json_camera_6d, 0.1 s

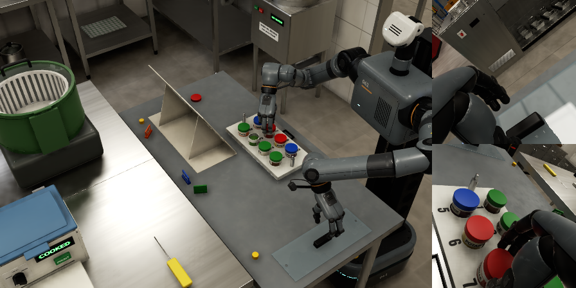R 222 -74 1932, 10 74 66, -33 65 -68, 44, tips 17 16 124, 26 76 125, 6 77 125, -14 43 57. L 357 272 1542, 2 73 68, -55 -56 62, 50, tips 16 -13 123, 27 -80 125, 6 -80 125, -13 -40 66. Base. Camera 1349, -3 -73 -68
{"right": {"position": [0.222, -0.074, 1.932], "rotation": [0.938, 0.148, -0.313, -0.330, 0.655, -0.680], "gripper": 0.044, "thumb": [0.017, 0.016, 0.124], "index": [0.026, 0.076, 0.125], "middle": [0.006, 0.077, 0.125], "ring": [-0.014, 0.043, 0.057]}, "left": {"position": [0.357, 0.272, 1.542], "rotation": [-0.833, 0.392, -0.390, -0.553, -0.561, 0.616], "gripper": 0.050, "thumb": [0.016, -0.013, 0.123], "index": [0.027, -0.080, 0.125], "middle": [0.006, -0.080, 0.125], "ring": [-0.013, -0.040, 0.066]}, "base": [0.000, 0.000, 0.000]}

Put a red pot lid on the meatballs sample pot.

{"right": {"position": [0.224, -0.072, 1.933], "rotation": [0.942, 0.180, -0.284, -0.330, 0.652, -0.683], "gripper": 0.029, "thumb": [0.018, 0.024, 0.123], "index": [0.026, 0.071, 0.124], "middle": [0.006, 0.071, 0.123], "ring": [-0.013, 0.043, 0.057]}, "left": {"position": [0.357, 0.272, 1.542], "rotation": [-0.833, 0.392, -0.391, -0.553, -0.561, 0.616], "gripper": 0.050, "thumb": [0.016, -0.013, 0.123], "index": [0.026, -0.080, 0.125], "middle": [0.006, -0.080, 0.125], "ring": [-0.013, -0.040, 0.066]}, "base": [0.000, 0.000, 0.000]}
